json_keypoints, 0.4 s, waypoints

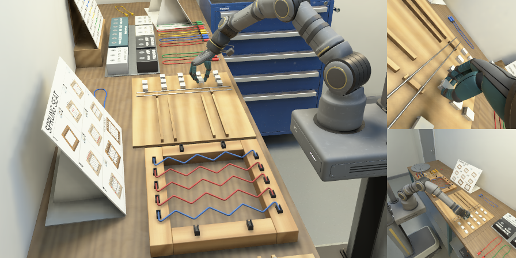R 419 -413 41, -1 0 -100, 100 0 -1, 14, tips 13 26 104, 20 52 105, 5 53 105. Base. Camera 636 1123 743, -10 -85 -51, -99 13 -2
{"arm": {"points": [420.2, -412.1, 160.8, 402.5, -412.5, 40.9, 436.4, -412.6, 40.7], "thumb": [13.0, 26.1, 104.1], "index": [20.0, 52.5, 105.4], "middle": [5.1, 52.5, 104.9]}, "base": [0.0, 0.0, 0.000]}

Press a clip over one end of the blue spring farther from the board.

{"arm": {"points": [439.9, -342.6, 199.4, 429.6, -342.1, 79.5, 449.7, -342.3, 79.4], "thumb": [14.6, 44.7, 97.6], "index": [18.8, 42.5, 101.4], "middle": [4.7, 44.3, 101.7]}, "base": [0.7, 0.6, 0.000]}
